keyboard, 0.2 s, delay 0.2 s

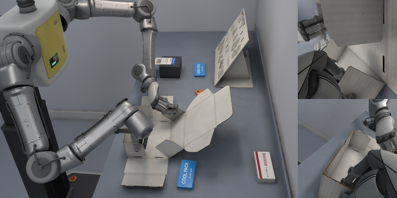R -121 930 1048, -15 99 4, 12 -2 99, 0, tips 17 40 134, 27 53 134, 6 53 135, -11 53 132. L 34 915 1255, 85 47 -26, 31 -4 95, 0, tips 17 -42 134, 25 -56 135, 8 -56 136, -11 -47 130. Base. Camera 988, -5 56 83, 100 8 0

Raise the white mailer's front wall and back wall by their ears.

L> a1 w1 thumb -1 -1 0 middle 0 0 1
